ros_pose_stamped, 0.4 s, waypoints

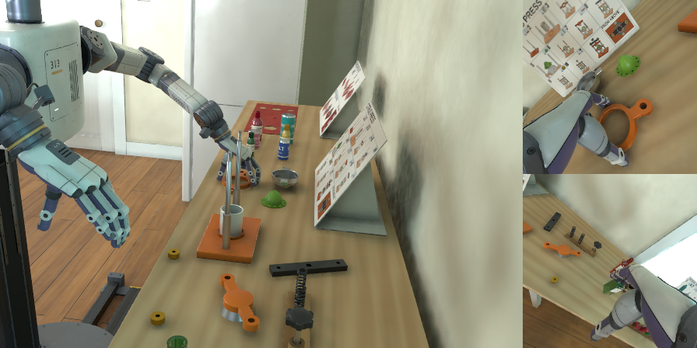R 384 -485 270, 0 0 -100, 100 0 0, 96, tips 15 -12 123, 21 106 124, 4 106 125, -13 107 122, -28 104 102. L 499 347 14, 0 0 -100, -100 7 0, 96, tips 15 12 123, 24 -104 125, 6 -105 126, -10 -40 66, -22 -39 59. Base. Camera 686 -1105 636, -7 92 -38, 99 10 7
right_pose: {position: {x: 0.3836, y: -0.4854, z: 0.2697}, orientation: {x: 0.707, y: 0.707, z: 0.000, w: 0.000}}
right_gripper: {position: 0.0960}
right_thumb: {thumb_x: 0.0150, thumb_y: -0.0119, thumb_z: 0.1231}
right_index: {index_x: 0.0211, index_y: 0.1056, index_z: 0.1242}
right_middle: {middle_x: 0.0040, middle_y: 0.1062, middle_z: 0.1253}
right_ring: {ring_x: -0.0125, ring_y: 0.1067, ring_z: 0.1216}
right_little: {little_x: -0.0281, little_y: 0.1044, little_z: 0.1022}
left_pose: {position: {x: 0.4989, y: 0.3466, z: 0.0143}, orientation: {x: -0.682, y: 0.731, z: -0.002, w: 0.001}}
left_gripper: {position: 0.0960}
left_thumb: {thumb_x: 0.0148, thumb_y: 0.0116, thumb_z: 0.1231}
left_index: {index_x: 0.0241, index_y: -0.1045, index_z: 0.1248}
left_middle: {middle_x: 0.0065, middle_y: -0.1053, middle_z: 0.1255}
left_ring: {ring_x: -0.0097, ring_y: -0.0405, ring_z: 0.0659}
left_little: {little_x: -0.0216, little_y: -0.0391, little_z: 0.0590}
base: {forward: 0.0000, left: 0.0000, turn_left: 0.000}

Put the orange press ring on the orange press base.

right_pose: {position: {x: 0.3836, y: -0.4854, z: 0.2698}, orientation: {x: 0.707, y: 0.707, z: 0.000, w: 0.000}}
left_pose: {position: {x: 0.4989, y: 0.3466, z: 0.0133}, orientation: {x: -0.682, y: 0.731, z: -0.002, w: 0.000}}
left_gripper: {position: 0.0859}
left_thumb: {thumb_x: 0.0148, thumb_y: 0.0026, thumb_z: 0.1251}
left_index: {index_x: 0.0241, index_y: -0.0995, index_z: 0.1258}
left_middle: {middle_x: 0.0065, middle_y: -0.1013, middle_z: 0.1255}
left_ring: {ring_x: -0.0098, ring_y: -0.0406, ring_z: 0.0657}
left_little: {little_x: -0.0214, little_y: -0.0391, little_z: 0.0591}
base: {forward: 0.0000, left: 0.0001, turn_left: 0.000}
